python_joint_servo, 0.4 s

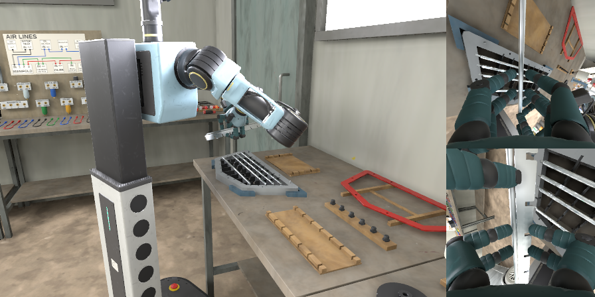R joints 38 40 -56 122 -109 69 -26, 370 2 147, 0 62 -78, 0 -78 -62, 19, tips 19 -17 108, 19 18 108, -19 18 108, -19 -18 108. L joints 67 39 -77 100 -85 60 -37, 465 5 170, -2 -62 -79, 0 -79 62, 12, tips 18 14 131, 19 -14 131, -19 -14 131, -19 14 131. Torso joints 738. Base. Camera -518 -906 467, 66 69 -29, 72 -70 -2
right.servo_j([0.662, 0.705, -0.977, 2.127, -1.896, 1.209, -0.451])
right.gripper.move(0.019)
right.move_thumb(0.019, -0.017, 0.108)
right.move_index(0.019, 0.018, 0.108)
right.move_middle(-0.019, 0.018, 0.108)
right.move_ring(-0.019, -0.018, 0.108)
left.servo_j([1.177, 0.684, -1.343, 1.748, -1.477, 1.046, -0.651])
left.gripper.move(0.012)
left.move_thumb(0.018, 0.014, 0.131)
left.move_index(0.019, -0.014, 0.131)
left.move_middle(-0.019, -0.014, 0.131)
left.move_ring(-0.019, 0.014, 0.131)
torso.move(0.738)
base.move(0.000, 0.000, 0.000)

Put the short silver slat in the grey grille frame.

right.servo_j([0.662, 0.706, -0.977, 2.128, -1.896, 1.209, -0.451])
right.gripper.move(0.004)
right.move_thumb(0.019, -0.014, 0.106)
right.move_index(0.019, 0.009, 0.101)
right.move_middle(-0.019, 0.012, 0.105)
right.move_ring(-0.019, -0.013, 0.106)
left.servo_j([1.171, 0.674, -1.349, 1.742, -1.488, 1.034, -0.648])
left.gripper.move(0.013)
left.move_thumb(0.019, 0.015, 0.131)
